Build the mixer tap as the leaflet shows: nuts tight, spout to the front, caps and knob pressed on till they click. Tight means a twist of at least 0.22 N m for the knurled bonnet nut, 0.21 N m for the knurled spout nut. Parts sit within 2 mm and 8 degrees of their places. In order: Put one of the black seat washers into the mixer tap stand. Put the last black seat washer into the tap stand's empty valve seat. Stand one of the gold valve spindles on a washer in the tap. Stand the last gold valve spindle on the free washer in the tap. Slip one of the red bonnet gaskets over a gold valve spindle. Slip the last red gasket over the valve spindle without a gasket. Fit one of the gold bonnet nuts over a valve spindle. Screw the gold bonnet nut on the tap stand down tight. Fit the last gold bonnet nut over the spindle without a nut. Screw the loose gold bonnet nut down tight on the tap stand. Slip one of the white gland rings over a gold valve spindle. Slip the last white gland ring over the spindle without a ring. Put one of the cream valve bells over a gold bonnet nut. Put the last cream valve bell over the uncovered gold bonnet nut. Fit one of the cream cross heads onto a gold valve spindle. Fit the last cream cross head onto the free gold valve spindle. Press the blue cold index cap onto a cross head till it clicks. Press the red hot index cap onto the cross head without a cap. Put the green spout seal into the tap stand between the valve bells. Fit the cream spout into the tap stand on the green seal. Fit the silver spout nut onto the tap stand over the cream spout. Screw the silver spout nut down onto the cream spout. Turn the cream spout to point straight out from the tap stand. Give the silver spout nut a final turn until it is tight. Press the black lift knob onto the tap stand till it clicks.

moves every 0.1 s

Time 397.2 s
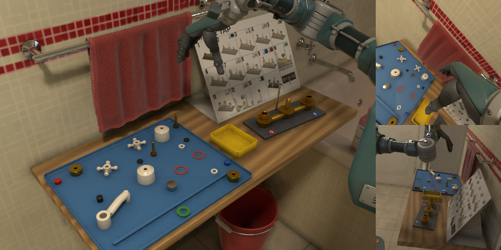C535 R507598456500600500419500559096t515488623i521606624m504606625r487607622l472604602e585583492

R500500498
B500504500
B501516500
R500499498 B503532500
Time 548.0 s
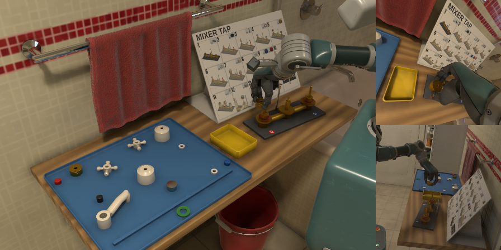C535 R555640481500600500469500595027t515524624i524567625m506567625r490542556l478542551e645595449

R511499520501485500500
R511499520500486500500
R510498519500487501500
R509498517500488501500
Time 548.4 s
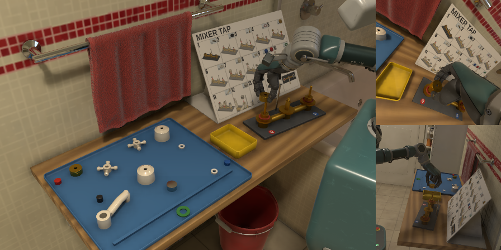C535 R559639490500600500451500587027t515524624i524567625m506567625r490542556l478542551e650599444

R508502514501490500500e505508493
R506508509501493500500
R503512504500496500500
R501515500
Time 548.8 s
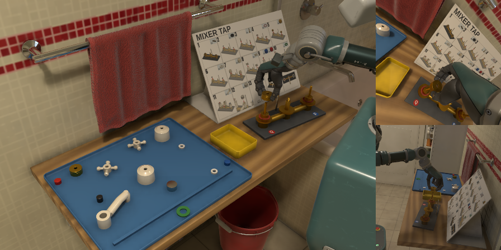C535 R561642494500600500442500581027t515524624i524567625m506566625r490542556l478542551e652601442

R500513499
R500510499
R500506499
hold
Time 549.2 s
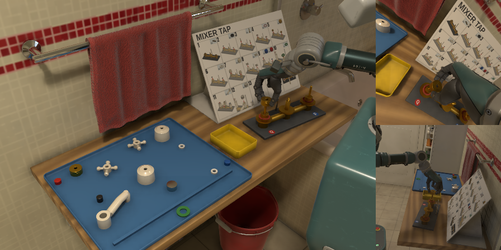C535 R561647495500600500441500581027t515524624i524567625m506566625r490542556l478542551e652601441

hold
hold
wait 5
R500500498
hold
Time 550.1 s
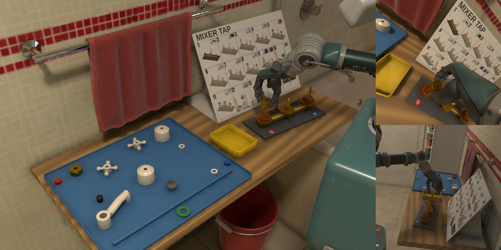C535 R561647494500600500441500581027t515524624i524567625m506566625r490542556l478542551e652601441

R500501498
R499502498
R499503498
R500503499
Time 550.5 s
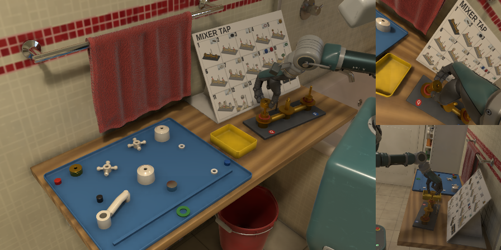C535 R561648494500600500441500581027t515524624i524567625m506566625r490542556l478542551e652600442

R501503499
R501503499
R500503498
hold
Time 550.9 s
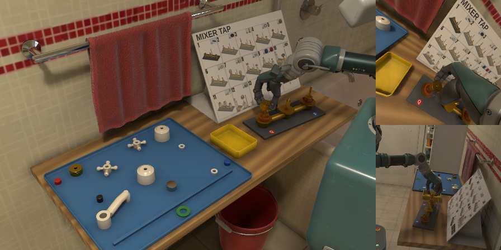C535 R561650494500600500441500581027t515524624i524567625m506566625r490542556l478542551e652600441

R500500499
R500499499
hold
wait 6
R500500499
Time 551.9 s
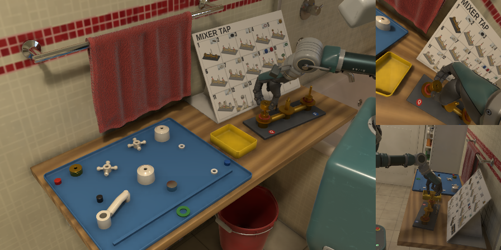C535 R561650494500600500441500581027t515524624i524567625m506566625r490542556l478542551e652600441

R500502499
R500504499
R500506499
R501507499
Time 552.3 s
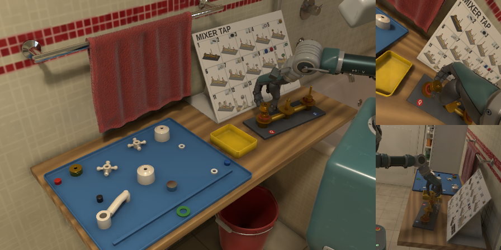C535 R561652494500600500441500581027t515524624i524567625m506566625r490542556l478542551e652600442

R501507499
R500506498
R500506498
R500506498
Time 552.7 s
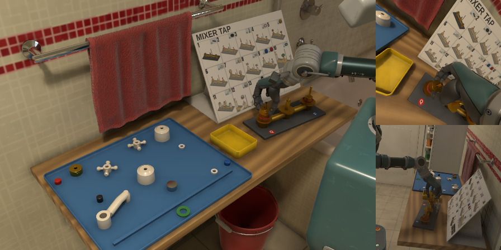C535 R561655494500600500441500581027t515524624i524567625m506566625r490542556l478542551e652600442

R500505499
R500503499
R500502499
Rt502513497r500501500
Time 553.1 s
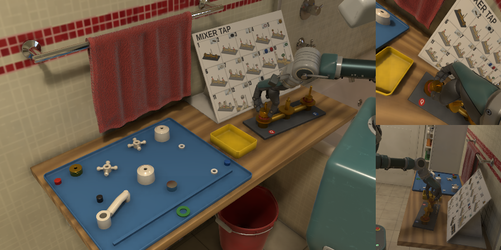C535 R561657495500600500441500581027t515524624i524567625m506566625r490542556l478542551e652600442

R500500499
hold
hold
hold
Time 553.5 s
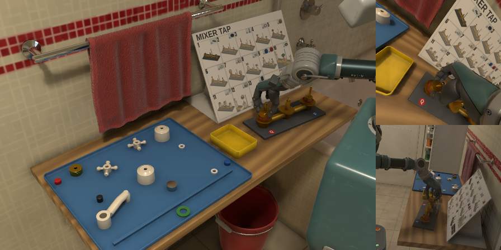C535 R561657495500600500441500581027t516524624i524567625m506566625r490543556l478542551e652600442

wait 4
R499500498
R499501498
R499501498
R499502498
Rt500512498i499494499
R500503498
hold
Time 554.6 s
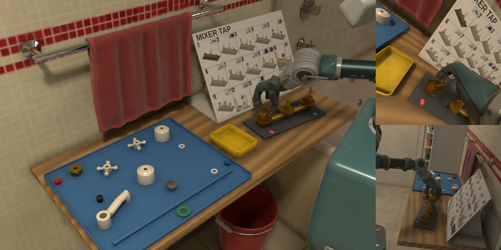C535 R561657494500600500441500581027t516524625i524566626m506566625r490543556l478542551e652599442

hold
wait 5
R500502498500503500500
R500502498500507500500t501519495i499492498m500492497
R500502498500511500500t501521494i499491497m500490496e496493505
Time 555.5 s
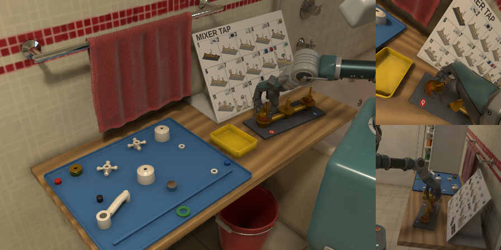C535 R561657494499600500447499585027t514524625i524566626m506566625r490543556l478542551e652599442

R500502498500515499500t502522494e494490508
R500502498500519499500t503521494i499491497
R500502499500521500500t504521494
R500502499500521500500
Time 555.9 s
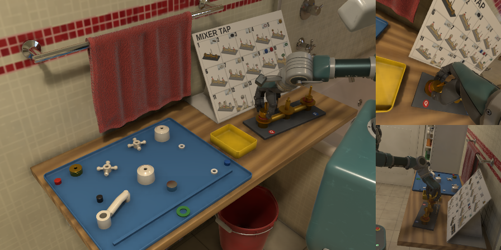C535 R561657494499600501470499595026t514525624i524566625m506567625r490543556l478542551e649596446

R500502499500521500500
R500502499500521500500
R500502499499522500500
R500502499499522499500
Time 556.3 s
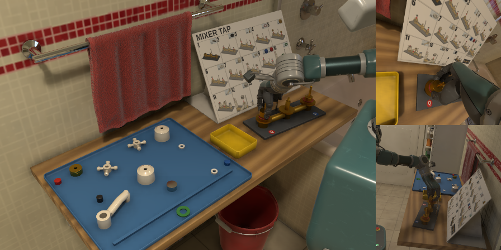C535 R561657494499600500499500600026t514525624i524566625m506567625r490543556l478542551e643593450

R500502499500521499500
R500502499500521499500
R501502499500521500500
R501502499500522500500
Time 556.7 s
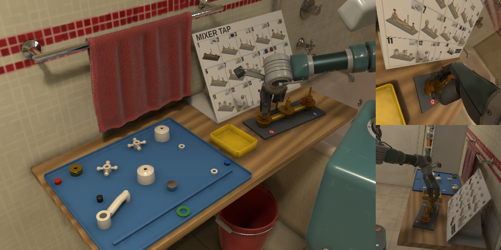C535 R561657494499600500527500596026t515525624i524566625m506566625r490543556l478542551e636590455

R500502499500522500500t505521494
R500502499500522499500
R500502498500521499500
R501502498500521500500
